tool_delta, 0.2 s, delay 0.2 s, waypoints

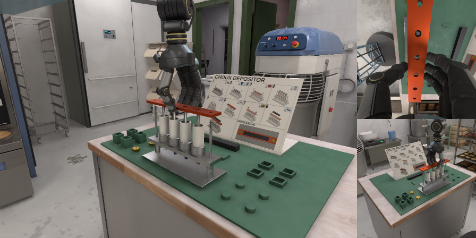R 0 151 684, 2 100 2, 72 -3 69, 39, tips 0 -32 175, 30 30 178, 0 30 178, -30 30 178. Camera 1277, -1 28 96, 100 2 0

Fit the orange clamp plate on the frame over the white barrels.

R501499516500500500485t500518495i500490498m500490498r500490498
